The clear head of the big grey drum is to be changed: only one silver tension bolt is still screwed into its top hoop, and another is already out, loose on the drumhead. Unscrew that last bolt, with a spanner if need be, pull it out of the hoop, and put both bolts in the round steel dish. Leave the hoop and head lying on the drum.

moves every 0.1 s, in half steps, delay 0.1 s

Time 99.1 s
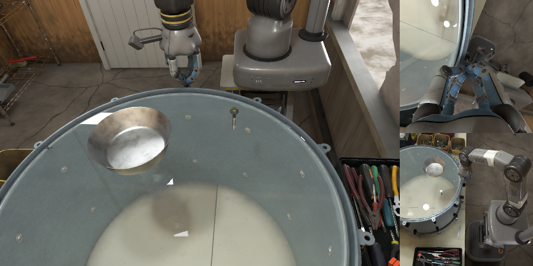C546 R489591380500600500549500587005t500491623i509500623m500509623r491500623e532511428

R499514502500492500500
R499510502500454500500
R500508500500412500500t500501500m500499501
R500508500500394500500t500502500m500500502r502500499
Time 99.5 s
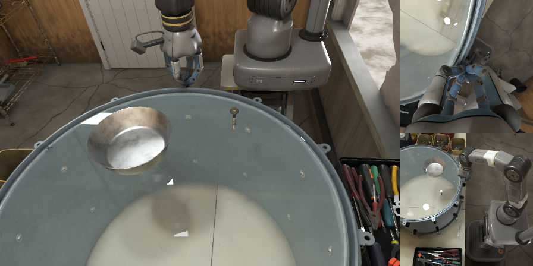C546 R490592380500600500526500596004t500491623i509500623m500508622r491500623e531511427

R498508499500390500500t500503500i499500500m500499502
R498508499501388498500i498500500
R498508499501388498500t500504499m500500502r501500500
R498510499499390497500t500504498i497500499
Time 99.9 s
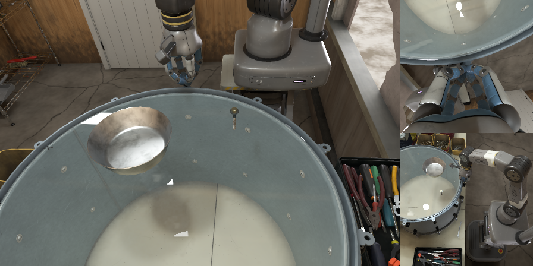C546 R490592380500600500447500585003t500491624i509500624m500508624r491500623e532511428

R498510499498390499500
R499510497500388500500
R501510498503388499500
R501510498501390498500
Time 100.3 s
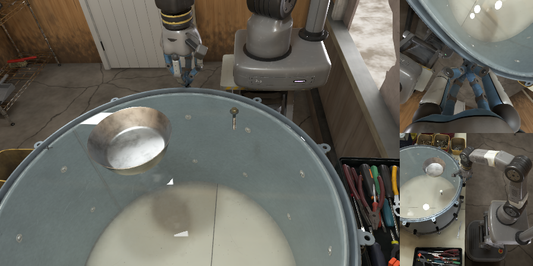C546 R489592380499600500402499517002t500493623i509500624m500508624r491500624e532511428

R501510498501390498500
R501510498501388498500
R501510498501388498500
R503510499501390498500
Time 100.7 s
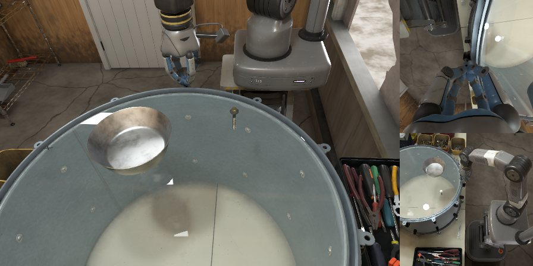C546 R489592380500600500421500439001t500493623i509500624m500507624r491500624e532511428

R503510499500390500500
R502510501500388500500
R502510501503388499500t500499500i500500499m500502499
R502510501503388499500t500498500m500504499
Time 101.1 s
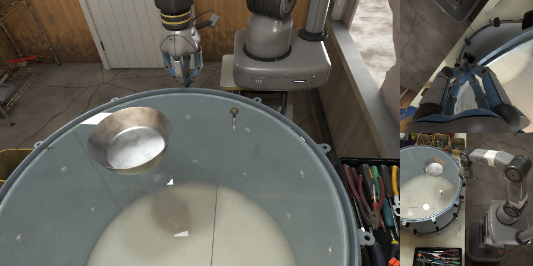C546 R489592380500600499492499400001t500493623i509500624m500507624r491500624e532511428

R502510501500388500500t500497500i499500499m500507500
R500508500500390500500t500496500m500505499
R500506500502390501500t500496501i498500499m500501499r502500498
R500506500500388500500t500497502m500497500
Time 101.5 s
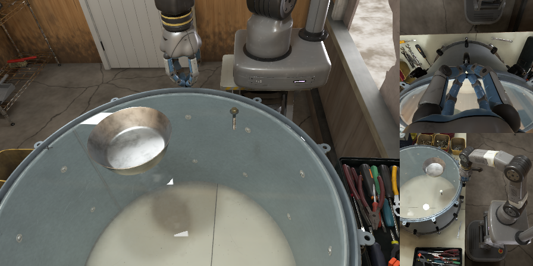C546 R489593380500600500568500427009t500490623i509500623m500512623r490500624e532511428

R500504500500388500500
R500504500500390500500t500505500i499500501m500497501r502500500
R500504500500390500500t500506499m500497500r503500500
R498504499500388500500t500507498i498500502m500496500r505500500
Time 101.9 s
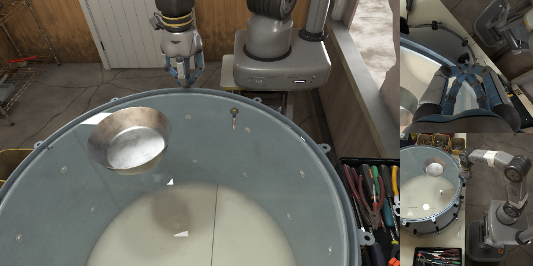C546 R490593380500600500600500502008t500489625i509500623m500510624r490500624e532511428

R498502499500396500500t500509496m500494499r506500499
R500498500500436500500t500510493i497500501m500493498r507500497
R500492500500484500500t500510492i496500499m500492496r508500495
R499490502500542500500
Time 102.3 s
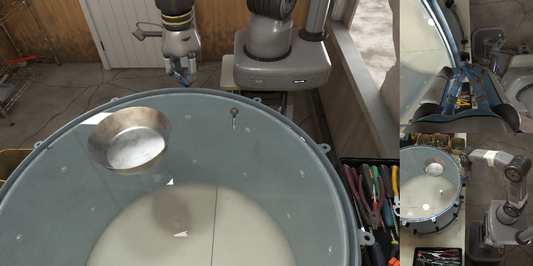C546 R490592380500600500582500557001t500494622i510500626m500508624r492500624e532511428

R497492501500586500500t500497502i501500498m500501499r499500499
R499496502500604500500i500500498
R500498500500610500500i499500498
R500498500500610500500t500499501r501500500
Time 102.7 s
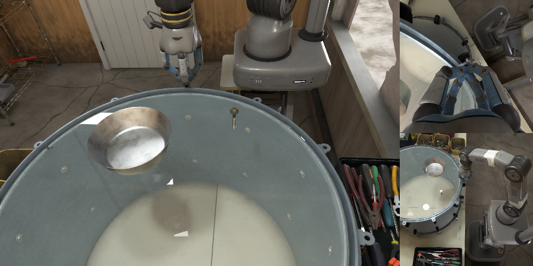C546 R489591380500600500600500496002t500493623i510500624m500508623r490500623e532511428

R499498502500608500500
R499500502498610499500
R499500502498610499500
R501498503500610500500
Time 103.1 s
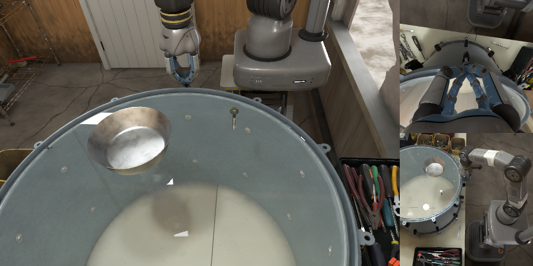C546 R489591380500600500564500423003t500492623i510500624m500508623r490500624e532511428

R501498503500608500500
R499498502500608500500
R499498502500610500500
R499498502500610500500
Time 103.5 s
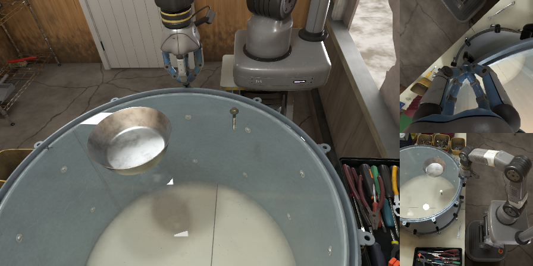C546 R489591380500600500487500401003t500492623i510500624m500508623r490500624e532511428

R499498502500610500500
R499498502498610499500
R499498502498608499500
R499498502500608500500
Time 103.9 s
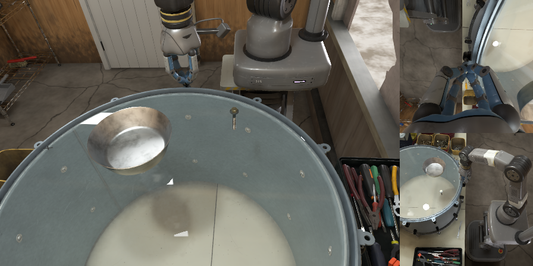C546 R489591380500600500417500443003t500492623i510500624m500508623r490500624e532511428

R499500502500610500500
R499500502500610500500
R499498502500608500500
R499498502500610500500
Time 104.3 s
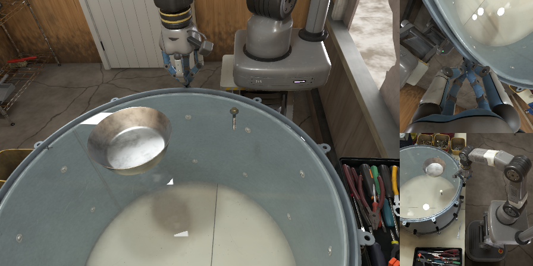C546 R489591380500600500403500523003t500492623i510500624m500508623r490500624e532511428

R501498503500610500500
R501498503500610500500
R499498502499610502500
R499498502499608502500
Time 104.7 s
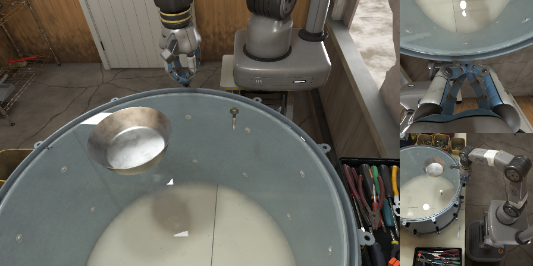C546 R489591380500600500452500588003t500492623i510500624m500508623r490500624e532511428

R500498500500608500500
R500500500500610500500
R499502502500602500500
R501500503500562500500
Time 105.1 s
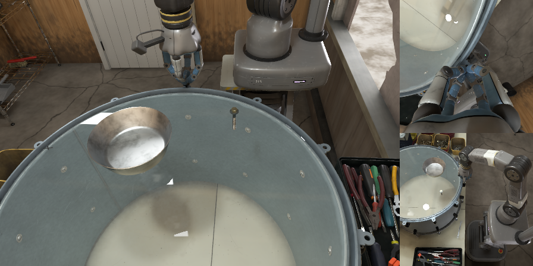C546 R489591380500600500532500595003t500492623i510500624m500508623r490500624e532511428

R501498503500522500500
hold
hold
R499506502
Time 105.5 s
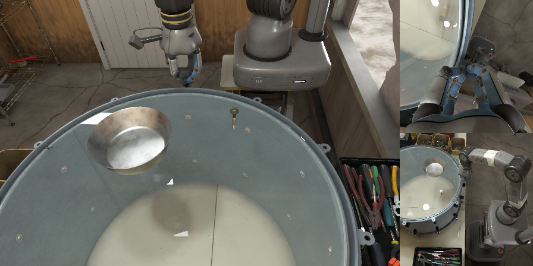C546 R490591380500600500549500587003t500492623i510500624m500508623r490500624e532511428

R499514502500492500500
R499510502500454500500
R499508502500412500500t500499500i498500500m500500501r502500499
R497508501500394500500i497500499r503500498
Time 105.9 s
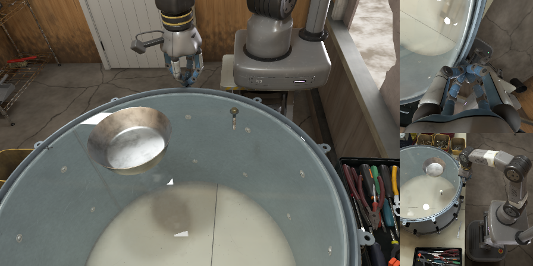C546 R490592380500600500527500596003t500492623i509500623m500508622r490500624e532511428

R497506501500390500500i496500499m500501502r504500497
R498506499501388498500t500499501i496500499m500501503r505500497
R498508499501388498500m500502503r503500498
R498508499500388500500i495500499r501500500
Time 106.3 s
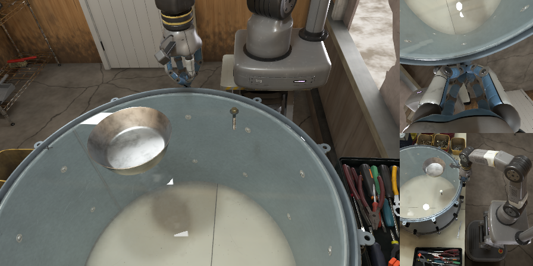C546 R489592380500600500447500585004t500491623i508500624m500508624r492500623e532511428

R500508500500390500500
R500506500501390498500t500501499i501500499m500498497r500500501
R500508500501388498500t500502499i502500499m500500498r500500502
R500506500500388500500t500503498i503500499m500501498
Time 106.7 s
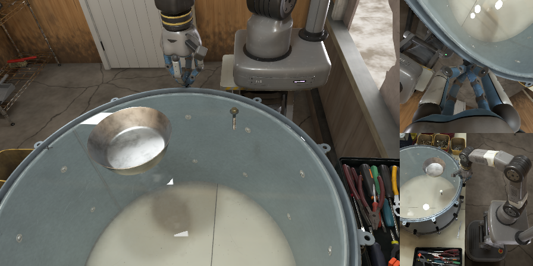C546 R489592380500600500402500518007t500491623i508500623m500511625r492500623e532511428

R500506500500390500500t500504498m500498497
R498506499500390500500i500500499m500494496
R496506498501388498500t500504499i498500500m500490494
R497506497501388498500
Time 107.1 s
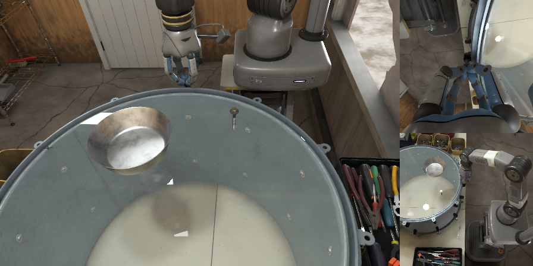C546 R490592381500600500421500439005t500492623i510500622m500511623r492500624e532511428

R499504497500390500500t500499501i497500501m500497501r502500498
R500504500500390500500i496500501m500495501
R500504500500388500500i494500500m500493500r503500497
R500506500500388500500t500501499i493500499m500495500r504500496
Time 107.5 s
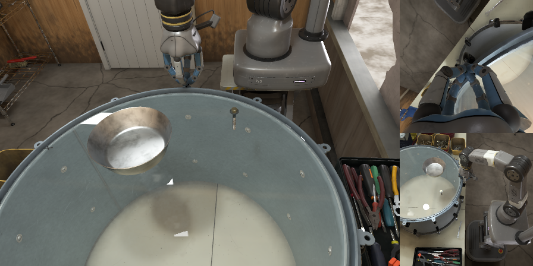C546 R489592380500600500492500400003t500491624i510500625m500507623r489500624e532511428

R499508502500388500500t500502498i492500496m500498501r506500495
R499508502500388500500t500504497m500501501r506500496
R498508504502390501500
R497508503502390501500
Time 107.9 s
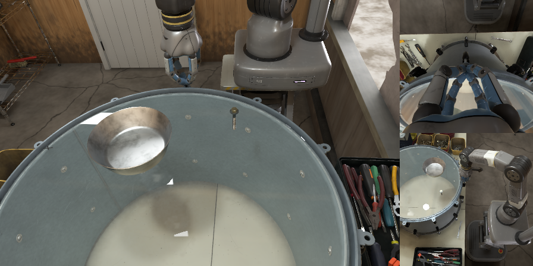C546 R490592380500600499569500427001t500491623i509500625m500505623r491500622e532511428

R497508501503388499500
R497508501501388498500
R496508500500390500500
R496506498500390500500
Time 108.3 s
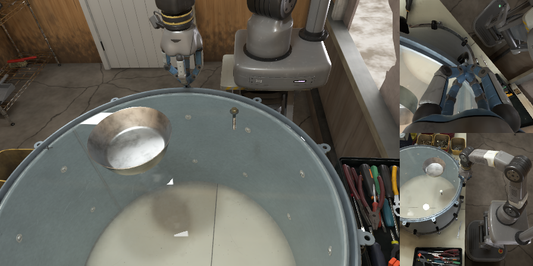C546 R490592380500600500600500502001t500491622i509500625m500506623r492500621e532511428

R496506498500396500500
R496500498500434500500
R498492499500484500500
R499492497500542500500t500500501i499500498m500503500r500500502
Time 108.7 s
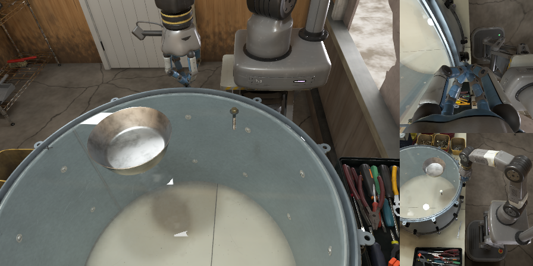C546 R489592380500600500582500557002t500492622i508500624m500507624r492500621e532511428

R498494499500586500500m500501499
R499496502500604500500
R501496503500610500500
R501498503499610502500
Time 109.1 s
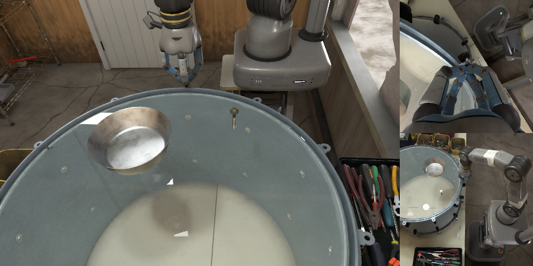C546 R489591380500600500600500497005t500491623i509500623m500509624r491500623e532511428

R499498502499608502500
R499498502500610500500
R499498502498610499500
R499500502498610499500
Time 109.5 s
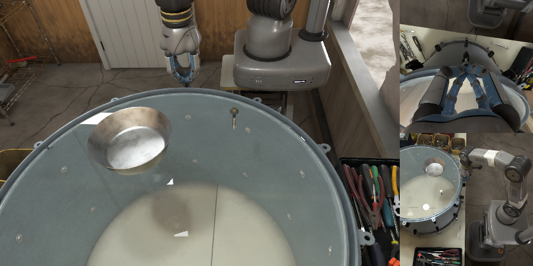C546 R489591380500600500564501423005t500491623i509500623m500509623r491500623e532511428

R499498502500610500500
R499498502501608498500
R499498502500608500500
R499498502500610500500
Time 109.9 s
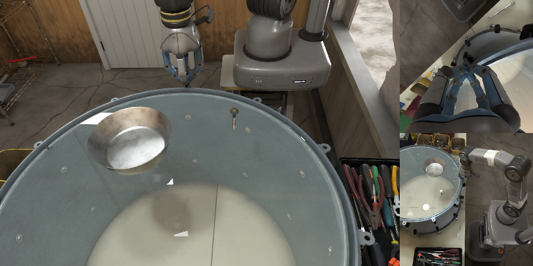C546 R489591380500600500487500401005t500491623i509500623m500509623r491500623e532511428

R500498500500610500500
R499500502500610500500
R499500502498608499500
R499498502498608499500
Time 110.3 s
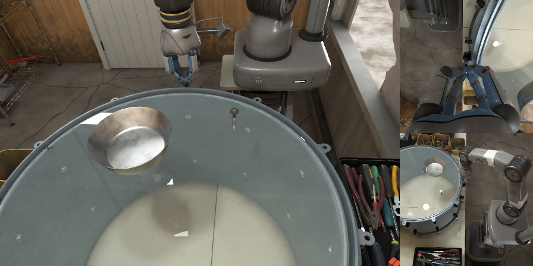C546 R489591380500600501417500444005t500491623i509500623m500509623r491500623e532511428

R499498502500610500500
R499498502500610500500
R501498503500608500500
R501498503500610500500
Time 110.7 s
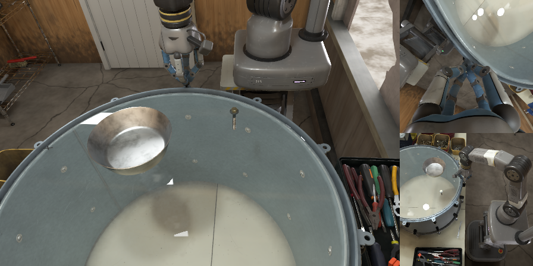C546 R489591380500600500403500523005t500491623i509500623m500509623r491500623e532511428

R499498502500610500500
R499498502500610500500
R499498502500610500500
R499498502500608500500
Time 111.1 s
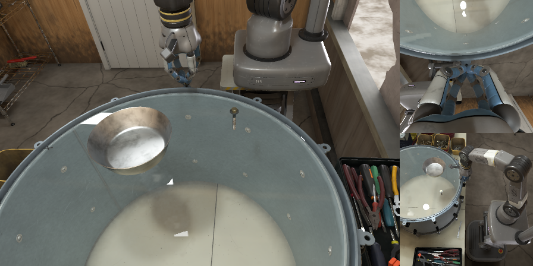C546 R489591380500600500452500588005t500491623i509500623m500509623r491500623e532511428

R499498502500608500500
R500500500500610500500
R500502500500602500500
R501500503500562500500
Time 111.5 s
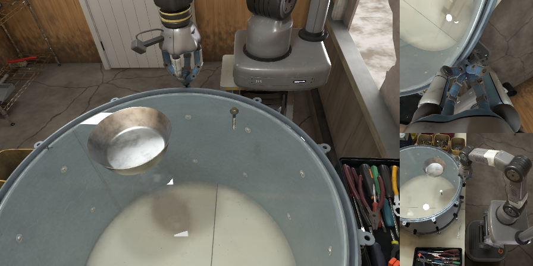C546 R489591380500600500532500595005t500491623i509500623m500509623r491500623e532511428

R501498503500522500500
hold
hold
R499508502
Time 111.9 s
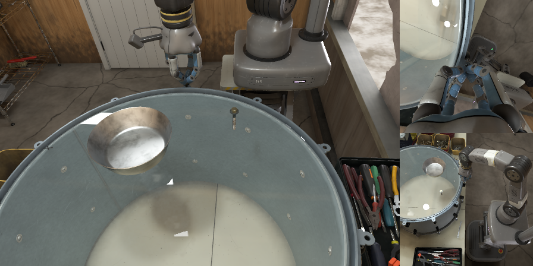C546 R490591380500600500549500587005t500491623i509500623m500509623r491500623e532511428

R499514502500492500500
R499510502500454500500i500500501m500499500
R499508502500412500500
R499508502500394500500t500502499i500500502m500498500
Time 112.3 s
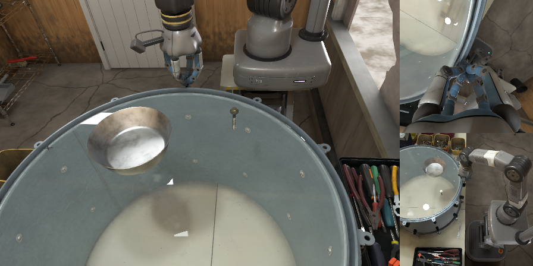C546 R489592380500600500527500596004t500491623i508500623m500509623r491500623e532511428

R499508502500390500500
R500508500500388500500t500503499i501500503
R500510500501388498500t500501500i502500503m500497500
R500510500501390498500i503500502m500497499
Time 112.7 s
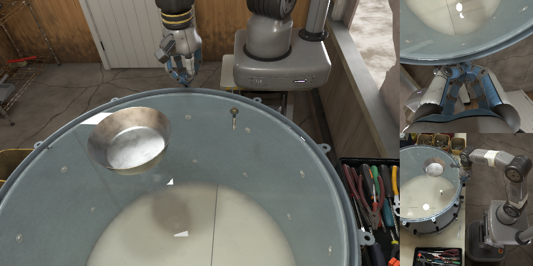C546 R489592380499600499447500585004t500492623i507500623m500509624r491500624e532511428

R500510500503388499500
R500510500503388499500i503500499m500499498
R500508500501390498500t500501499i504500499m500500498r501500499
R500506500500390500500
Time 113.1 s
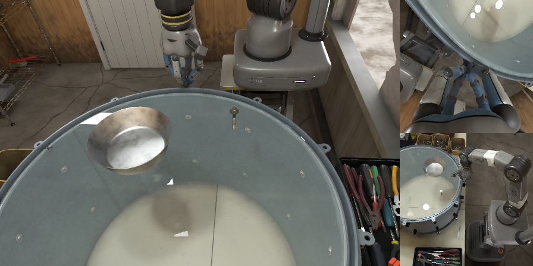C546 R489592380500600500402500518004t500491624i510500624m500509623r491500623e532511428

R500506500500388500500t500501498i500500498r502500499
R498504499501388498500i498500499m500498501
R498504499501390498500t500502499i497500500m500497501r502500500
R498504499500390500500
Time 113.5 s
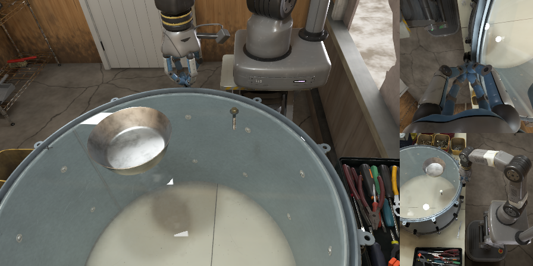C546 R489592380500600501421500439005t500491622i511500622m500509623r492500623e532511427

R500504500500388500500
R500506500500388500500
R500506500501390498500
R500506500501390498500t500501501i498500500m500500499r501500500
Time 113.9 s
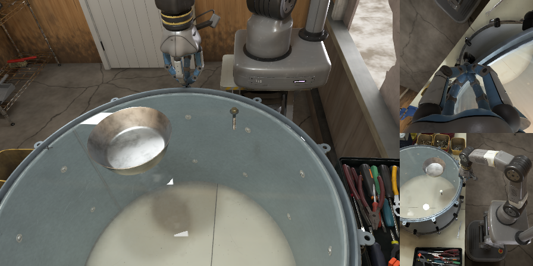C546 R489592380499600500492500400004t500491623i510500623m500508624r491500623e532511428

R500506500500388500500i496500499
R500506500500388500500t500502500i495500499
R501506498500388500500i493500498
R501506498500390500500t500503498i493500497m500498500
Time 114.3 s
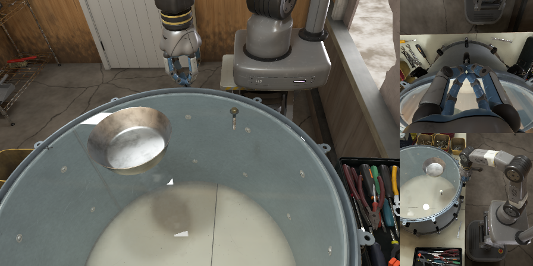C546 R489592380500600500569500427005t500491624i510500624m500509623r491500623e532511428

R500506500500390500500t500504497i492500496
R501506498502388501500
R501506498502388501500
R500508500501390498500t500500501i500500499m500499500
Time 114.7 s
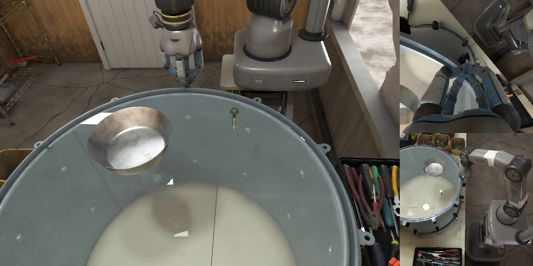C546 R489592380499600500600501502004t500492623i509500624m500509623r491500623e532511428

R500506500501398498500
R500500500500436500500i499500498m500498500
R500492500500484500500i497500498r502500499
R500490500500540500500t500501499i495500498m500497499
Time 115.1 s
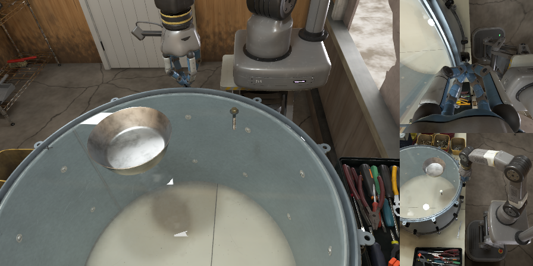C546 R489592380500600500582500557005t500491624i509500623m500509624r491500624e532511428

R500492500500584500500t500501498i497500499
R501496503500604500500t500501499i499500500m500499499r501500499
R499498502500608500500i500500501r501500500
R499498502500608500500m500500499r500500501
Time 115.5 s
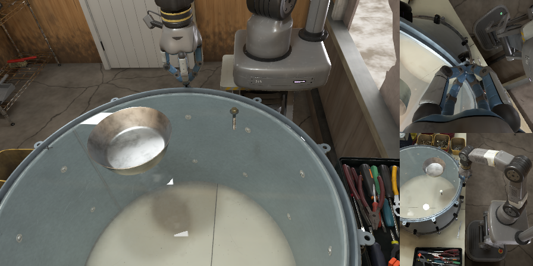C546 R490591380500600500600500497004t500491623i508500623m500508624r492500623e532511428

R499498502500608500500r501500500
R499498502500608500500r500500499
R499498502500608500500
R499500502500608500500
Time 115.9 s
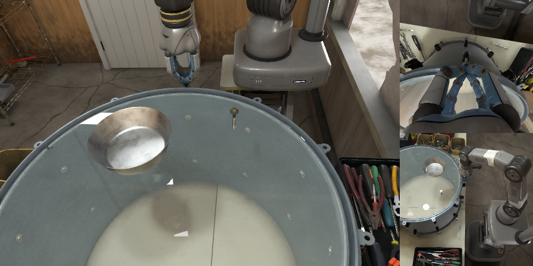C546 R489590380500600501566500425004t500491623i509500624m500509623r491500623e532511428

R499500502500608500500
R499500502500608500500r501500500
R499500502500602500500
R499500502500564500500
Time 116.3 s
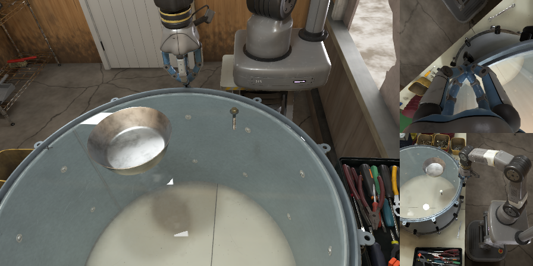C546 R489591380500600501490501400004t500491623i509500624m500509623r491500623e532511428

hold
hold
hold
R501506503
R501514503497494501500
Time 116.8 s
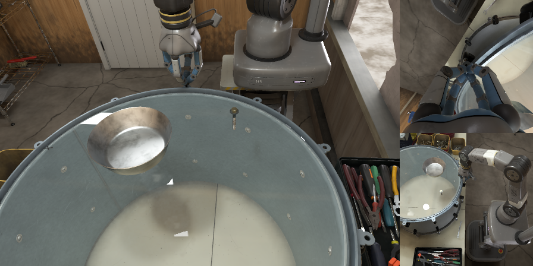C546 R489591380500600501472501404004t500491623i509500624m500509623r491500623e532511428

R499510502500464500500
R500508500500430500500m500499500
R500508500500416500500i499500499m500498501r501500500
R500508500501414498500t500500501i498500498r502500500
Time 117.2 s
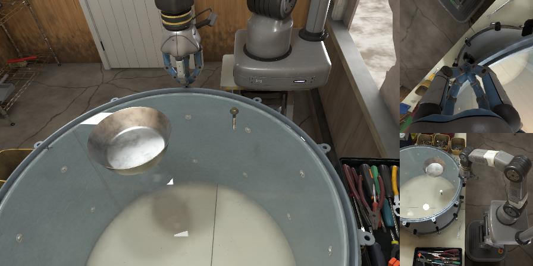C546 R489592380500600500499500400004t500492623i509500624m500509623r491500623e532511428

R498508499501412498500m500497501
R498508499500418500500i497500498m500496499r503500500
R500508500500448500500m500495497
hold
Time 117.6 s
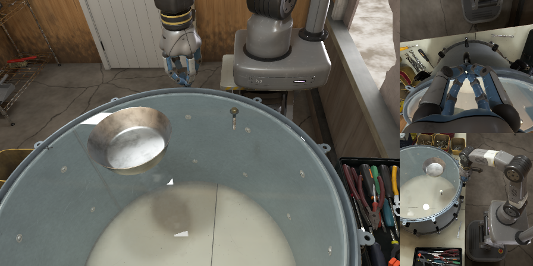C546 R489592380500600500558500419006t500490624i509500623m500510625r491500624e532511428

hold
hold
R500500500t500502498i499500501m500499499r501500499
R499494502t500501499i500500501r501500499
